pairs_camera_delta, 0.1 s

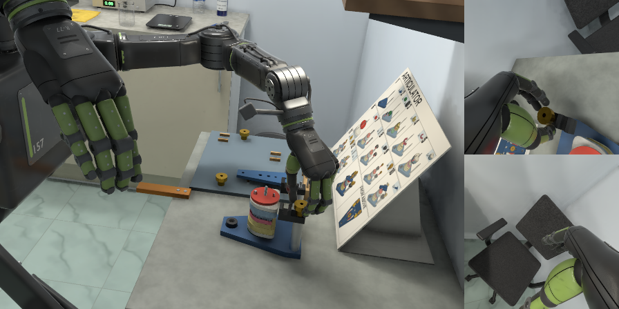R -145 -3 524, -7 87 49, 73 38 -57, 96, tips 15 -12 123, 21 106 124, 4 106 125, -13 107 122, -28 104 102. L 131 91 913, -9 87 49, -57 -45 69, 29, tips 15 -24 125, 24 -68 126, 6 -69 125, -10 -40 65, -21 -39 58. Base. Camera 645, 7 -87 -49

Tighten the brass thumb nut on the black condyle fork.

R: position x=+0 y=+0 z=+0 rotation rx=-0.1 ry=+0.0 rz=+0.0 | L: position x=+0 y=+0 z=+0 rotation rx=+0.0 ry=+0.0 rz=+0.0 grip=-10 thumb thumb_x=+0 thumb_y=-5 thumb_z=+0 index index_x=+0 index_y=+6 index_z=+0 middle middle_x=+0 middle_y=+5 middle_z=+0 ring ring_x=+0 ring_y=-1 ring_z=+1 little little_x=+0 little_y=+1 little_z=+2 | base forward=+0 left=+0 turn_left=+0.0
